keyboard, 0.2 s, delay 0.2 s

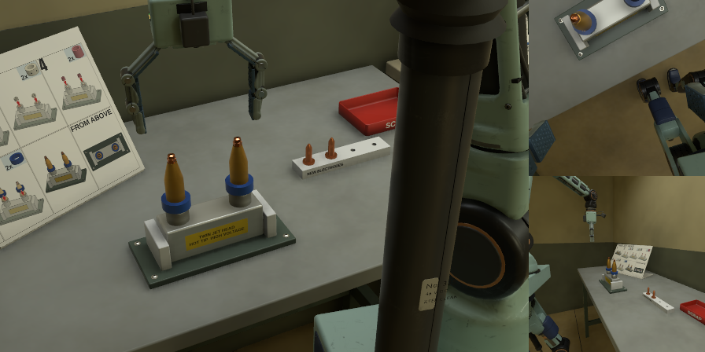R -96 464 826, 0 100 0, 98 0 21, 138. Base. Camera 775, -1 55 83, 100 2 0

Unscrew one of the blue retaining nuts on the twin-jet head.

> a9 f5 w16 e21 x42
